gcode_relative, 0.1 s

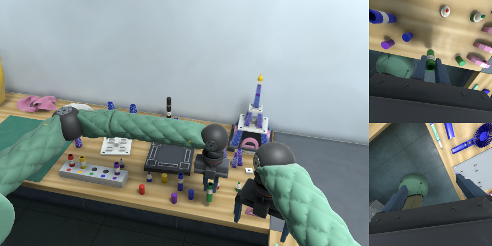R 537 -442 1049, 0 0 -100, 0 -100 0, 110. L 753 -212 892, 1 0 -100, 28 -96 0, 20. Base. Camera -110 -560 1767, 74 39 -55, 48 -87 3

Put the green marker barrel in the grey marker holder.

T1 G91 G1 X-0.4 Y-0.3 Z0.1
T2 G91 G1 X-2.0 Y8.2 Z18.5 A0.0 B0.0 C0.0 S0.0
